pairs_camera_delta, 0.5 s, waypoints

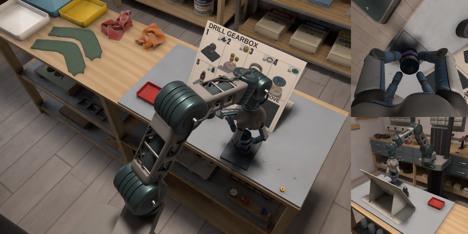R 243 61 1105, 6 60 80, 62 -65 44, 62, tips 0 -40 157, 41 0 157, 0 41 157, -40 0 157. Camera 1063, -6 -60 -80

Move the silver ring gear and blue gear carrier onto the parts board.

position x=+0 y=+1 z=+1 rotation rx=+0.1 ry=+0.1 rz=-0.1 grip=-13 thumb thumb_x=+0 thumb_y=+9 thumb_z=+0 index index_x=-8 index_y=+0 index_z=+0 middle middle_x=+0 middle_y=-8 middle_z=+0 ring ring_x=+9 ring_y=+0 ring_z=+0
